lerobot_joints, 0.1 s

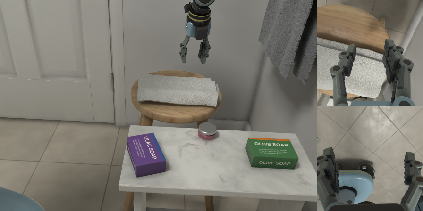R joints 51 0 47 0 -91 0, 628 -242 604, -1 0 -100, 0 -100 0, 104. L joints -23 63 38 88 -50 -86, 56 819 528, -15 13 -98, 52 86 4, 48. Torso joints 287. Camera 645 97 955, -60 58 -56, 68 73 4
{"right_j1.pos": 51.1, "right_j2.pos": 0.2, "right_j3.pos": 46.8, "right_j4.pos": 0.2, "right_j5.pos": -90.7, "right_j6.pos": -0.2, "right_grip.pos": 100, "left_j1.pos": -22.8, "left_j2.pos": 63.5, "left_j3.pos": 37.9, "left_j4.pos": 87.8, "left_j5.pos": -49.9, "left_j6.pos": -85.5, "left_grip.pos": 47, "t1.pos": 286.8}

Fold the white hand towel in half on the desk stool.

{"right_j1.pos": 51.1, "right_j2.pos": 0.2, "right_j3.pos": 47.0, "right_j4.pos": 0.2, "right_j5.pos": -90.8, "right_j6.pos": -0.2, "right_grip.pos": 100, "left_j1.pos": -34.9, "left_j2.pos": 67.2, "left_j3.pos": 52.0, "left_j4.pos": 90.4, "left_j5.pos": -44.2, "left_j6.pos": -77.5, "left_grip.pos": 34, "t1.pos": 286.9}
